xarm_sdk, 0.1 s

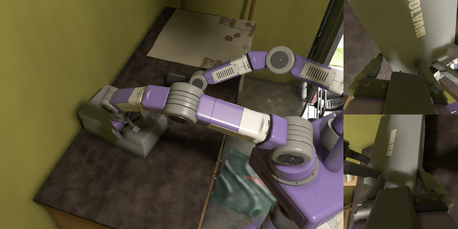R 522 377 132, 28 71 -65, 75 -58 -32, 94. L 472 505 127, 13 -26 -96, 1 -97 26, 94. Camera -306 718 1082, 60 -30 -74, -45 -90 0
right.set_servo_cartesian([522.3, 376.9, 132.4, -153.7, -44.0, 33.2])
right.set_gripper_position(850)
left.set_servo_cartesian([471.9, 505.2, 126.7, 164.8, -7.0, 2.6])
left.set_gripper_position(850)

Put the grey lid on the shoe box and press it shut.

right.set_servo_cartesian([517.6, 382.6, 124.9, -152.2, -44.3, 33.1])
left.set_servo_cartesian([474.9, 497.9, 118.4, 163.6, -7.4, 1.8])
